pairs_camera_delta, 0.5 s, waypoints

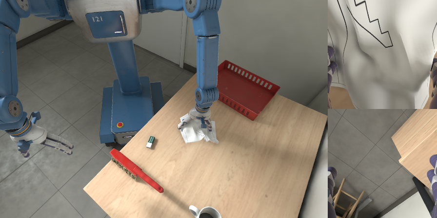R -406 149 650, 2 62 78, 99 -11 6, 126, tips 0 -75 146, 12 74 147, -12 74 147. L 152 88 904, -6 62 78, -100 -1 -7, 126, tips 0 75 145, 12 -74 146, -12 -74 146. Camera 799, -2 -61 -80

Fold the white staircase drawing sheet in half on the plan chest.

R: position x=+0 y=+0 z=+0 | L: position x=+9 y=+1 z=+2 grip=-13 thumb thumb_x=+0 thumb_y=-8 thumb_z=+0 index index_x=+0 index_y=+10 index_z=+0 middle middle_x=+0 middle_y=+10 middle_z=+0
